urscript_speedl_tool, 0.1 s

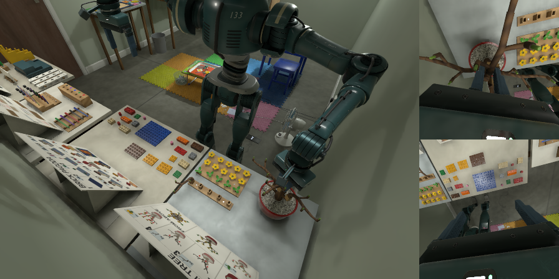R -332 324 741, 0 100 0, -83 0 56, 110. L 248 572 294, 0 100 0, -53 0 85, 20. Base. Camera 779, 0 76 65, 100 -1 0

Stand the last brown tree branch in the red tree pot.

speedl(in_tool([0.000, 0.000, 0.000, 0.00, 0.00, 0.00]), a=5) # right
rq_move(0) # right
speedl(in_tool([-0.001, 0.000, -0.029, 0.00, 0.00, 0.00]), a=5) # left
rq_move(194) # left
set_base([0.000, 0.000, 0.00])
